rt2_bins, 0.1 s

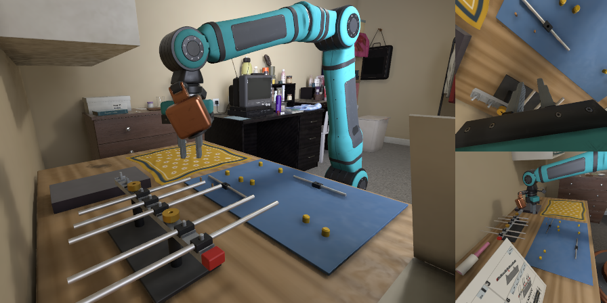R 737 -208 148, 0 0 -100, -59 81 0, 26. Base. Camera 1112 200 303, -75 -60 -27, -62 79 -3

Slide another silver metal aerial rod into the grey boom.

0 119 128 127 128 128 141 195 128 128 128
